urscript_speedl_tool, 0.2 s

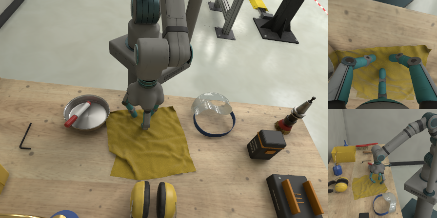R 18 635 460, 0 100 0, 94 0 -34, 44, tips 0 -31 179, 27 16 179, -28 16 179. Camera 654, 12 78 62, 99 -15 0

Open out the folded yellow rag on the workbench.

speedl(in_tool([0.063, 0.004, 0.002, 0.00, 0.00, 0.06]), a=5)
rq_move(194)
set_thumb([0.000, 0.000, 0.000])
set_index([0.000, 0.000, 0.000])
set_middle([0.000, 0.000, 0.000])
